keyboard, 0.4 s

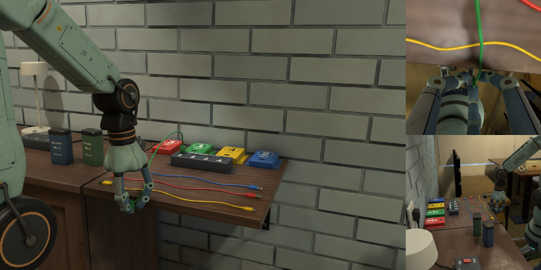R -159 365 735, 9 100 0, 73 -6 -69, 17, tips 0 -16 147, 14 8 147, -14 8 146. Base. Camera 1159, 0 26 97, 100 -1 0

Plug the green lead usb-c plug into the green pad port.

> x8 thumb 0 6 -1 index -4 -2 1 middle 2 -2 0
